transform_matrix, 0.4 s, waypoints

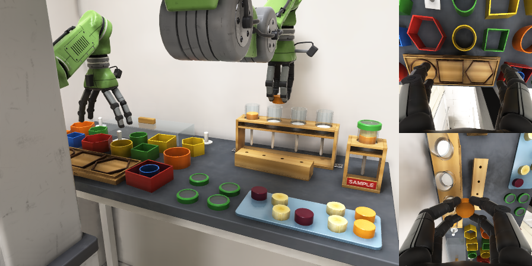R 589 -198 200, -1 0 -100, -100 0 1, 14, tips 18 -15 146, 18 14 146, -18 14 145, -18 -14 145. L 394 263 137, 0 0 -100, 0 -100 0, 126, tips 18 74 147, 18 -74 147, -18 -74 147, -18 74 147. Base. Camera -295 -391 387, 85 43 -31, 44 -90 -2
right matrix: -0.003 -1.000 -0.011 0.589 -1.000 0.003 -0.003 -0.198 0.003 0.011 -1.000 0.200; gripper: 0.014; thumb: 0.018 -0.015 0.146; index: 0.018 0.014 0.146; middle: -0.018 0.014 0.145; ring: -0.018 -0.014 0.145
left matrix: 1.000 0.000 -0.002 0.394 0.000 -1.000 0.001 0.263 -0.002 -0.001 -1.000 0.137; gripper: 0.126; thumb: 0.018 0.074 0.147; index: 0.018 -0.074 0.147; middle: -0.018 -0.074 0.147; ring: -0.018 0.074 0.147
base: 0.000 0.000 0.000

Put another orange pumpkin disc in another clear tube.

right matrix: -0.002 -1.000 -0.002 0.635 -1.000 0.002 0.005 -0.180 -0.005 0.002 -1.000 0.190; gripper: 0.000; thumb: 0.018 -0.011 0.144; index: 0.018 0.009 0.144; middle: -0.018 0.010 0.144; ring: -0.018 -0.010 0.144
left matrix: 1.000 0.000 -0.001 0.394 0.000 -1.000 0.000 0.263 -0.001 0.000 -1.000 0.138
